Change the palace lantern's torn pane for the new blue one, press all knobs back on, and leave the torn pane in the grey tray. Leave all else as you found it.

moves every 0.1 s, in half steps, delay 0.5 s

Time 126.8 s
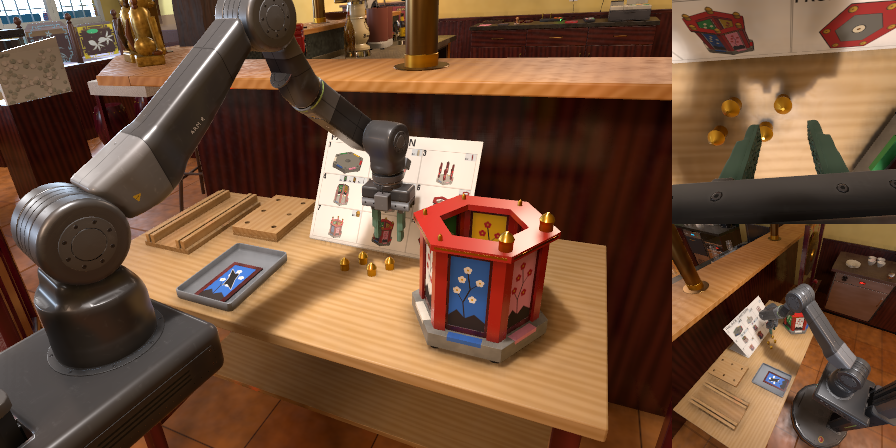C526 R522637495500600500589500455044e468513461

hold
hold
R499518498
R499536498
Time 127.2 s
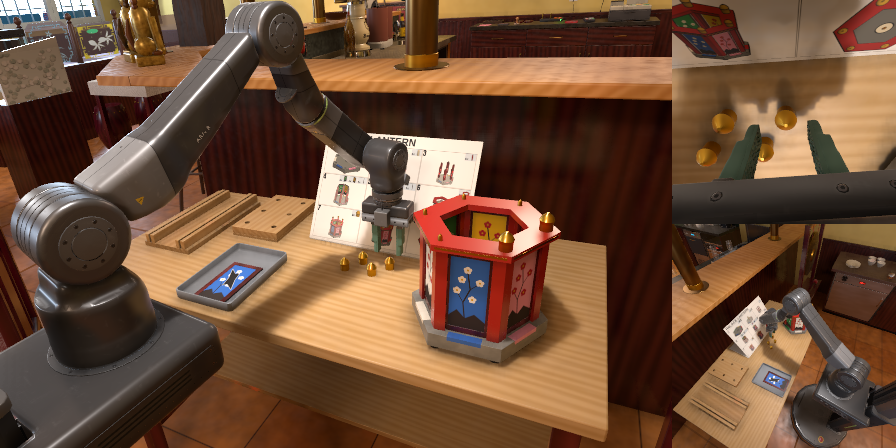C526 R522642496500600500589500455044e469515462

R499544498
R500538500
R499524498
hold
hold
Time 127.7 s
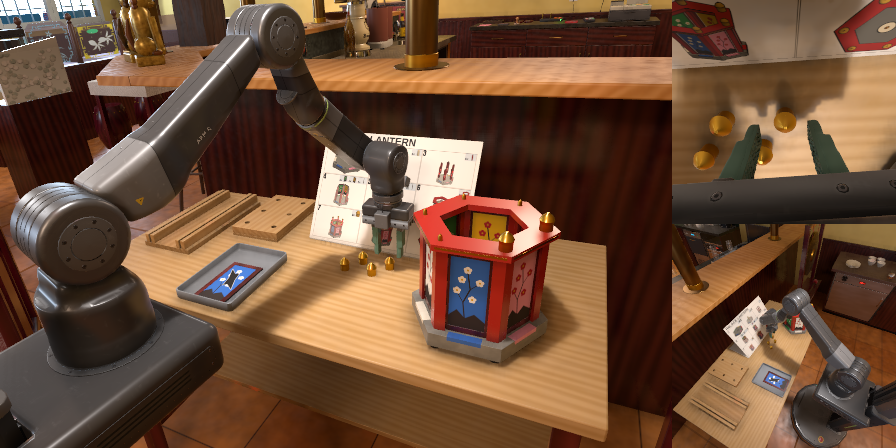C526 R523646495500600500589500455044e470518463

R497498499500500500460
R498500501500500500460
R498500501500500500460
hold
